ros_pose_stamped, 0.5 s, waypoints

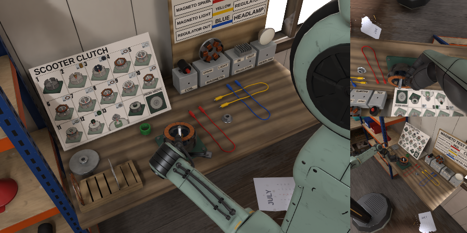R 535 -129 83, 69 -69 -22, -4 27 -96, 0, tips 19 47 148, 22 64 150, 8 54 76, -13 52 67. Camera 29 248 856, 56 -41 -72, -64 -76 -6
pose: {position: {x: 0.5354, y: -0.1290, z: 0.0829}, orientation: {x: -0.241, y: 0.742, z: -0.556, w: 0.286}}
gripper: {position: 0.0000}
thumb: {thumb_x: 0.0193, thumb_y: 0.0473, thumb_z: 0.1481}
index: {index_x: 0.0222, index_y: 0.0639, index_z: 0.1500}
middle: {middle_x: 0.0082, middle_y: 0.0541, middle_z: 0.0760}
ring: {ring_x: -0.0135, ring_y: 0.0520, ring_z: 0.0670}

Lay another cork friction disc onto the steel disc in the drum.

pose: {position: {x: 0.5342, y: -0.1300, z: 0.0793}, orientation: {x: -0.232, y: 0.744, z: -0.556, w: 0.288}}
thumb: {thumb_x: 0.0229, thumb_y: 0.0612, thumb_z: 0.1432}
index: {index_x: 0.0242, index_y: 0.0501, index_z: 0.1448}
middle: {middle_x: 0.0082, middle_y: 0.0537, middle_z: 0.0761}
ring: {ring_x: -0.0135, ring_y: 0.0520, ring_z: 0.0669}
